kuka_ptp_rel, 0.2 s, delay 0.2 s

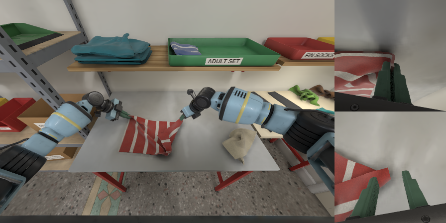R joints 104 29 -89 82 74 -59 -158, 628 -100 814, 29 28 -91, 55 -83 -8, 38. L joints 80 36 -48 67 83 -70 -78, 648 237 795, 23 -53 -82, 97 1 26, 3. Torso joints 394. Base. Head 0 46. Camera 199 0 1299, 70 0 -72, 0 -100 0

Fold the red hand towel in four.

R: PTP_REL {A1 -0.64, A2 -0.87, A3 -0.11, A4 -1.30, A5 -0.32, A6 0.59, A7 -0.34}
L: GRIP(1.9)
